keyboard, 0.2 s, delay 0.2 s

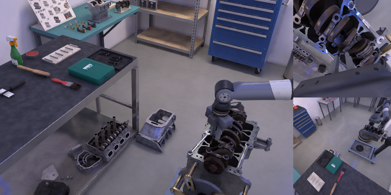R 302 841 879, 0 100 0, 49 0 -87, 22. Base. Camera 1864, 1 60 80, 100 -2 0

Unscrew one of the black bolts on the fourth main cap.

> r1 i1 e23
